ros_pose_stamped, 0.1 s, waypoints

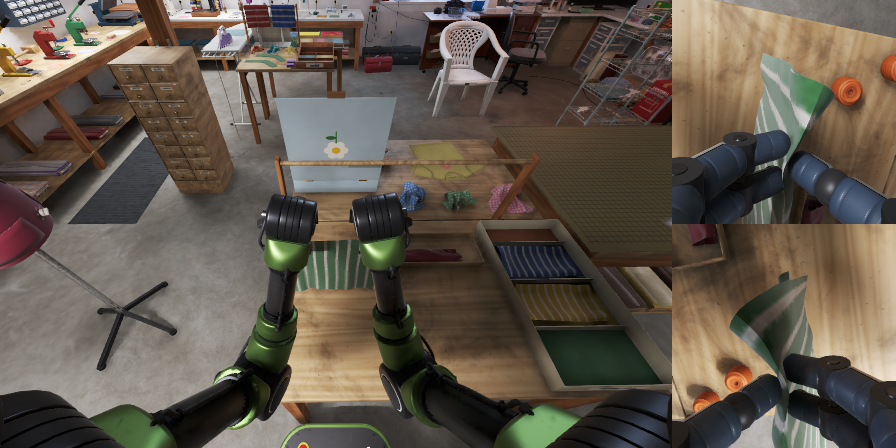R 519 -77 357, 17 -1 -98, -98 8 -17, 0, tips 0 -9 143, 12 8 145, -12 8 145. L 517 81 356, 17 2 -98, 98 8 17, 0, tips 0 11 143, 12 -5 145, -12 -5 145. Base. Head 0 48. Camera 113 0 881, 67 0 -74, 0 -100 0
right_pose: {position: {x: 0.5194, y: -0.0771, z: 0.3568}, orientation: {x: -0.677, y: 0.731, z: -0.064, w: 0.059}}
right_gripper: {position: 0.0000}
right_thumb: {thumb_x: 0.0000, thumb_y: -0.0094, thumb_z: 0.1434}
right_index: {index_x: 0.0115, index_y: 0.0076, index_z: 0.1451}
right_middle: {middle_x: -0.0115, middle_y: 0.0076, middle_z: 0.1452}
left_pose: {position: {x: 0.5167, y: 0.0811, z: 0.3564}, orientation: {x: 0.674, y: 0.734, z: 0.065, w: 0.059}}
left_gripper: {position: 0.0000}
left_thumb: {thumb_x: 0.0000, thumb_y: 0.0108, thumb_z: 0.1433}
left_index: {index_x: 0.0115, index_y: -0.0052, index_z: 0.1452}
left_middle: {middle_x: -0.0115, middle_y: -0.0053, middle_z: 0.1454}
base: {forward: 0.0000, left: 0.0000, turn_left: 0.000}
head: {pan: -0.001, tilt: 0.837}

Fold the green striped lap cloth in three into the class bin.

right_pose: {position: {x: 0.5195, y: -0.0767, z: 0.3570}, orientation: {x: -0.675, y: 0.732, z: -0.065, w: 0.063}}
right_thumb: {thumb_x: 0.0000, thumb_y: -0.0078, thumb_z: 0.1430}
right_index: {index_x: 0.0115, index_y: 0.0077, index_z: 0.1451}
right_middle: {middle_x: -0.0115, middle_y: 0.0062, middle_z: 0.1445}
left_pose: {position: {x: 0.5162, y: 0.0812, z: 0.3570}, orientation: {x: 0.674, y: 0.733, z: 0.068, w: 0.061}}
left_thumb: {thumb_x: 0.0000, thumb_y: 0.0090, thumb_z: 0.1426}
left_index: {index_x: 0.0115, index_y: -0.0038, index_z: 0.1445}
left_middle: {middle_x: -0.0115, middle_y: -0.0044, middle_z: 0.1447}
base: {forward: 0.0000, left: 0.0001, turn_left: 0.000}
head: {pan: -0.004, tilt: 0.837}
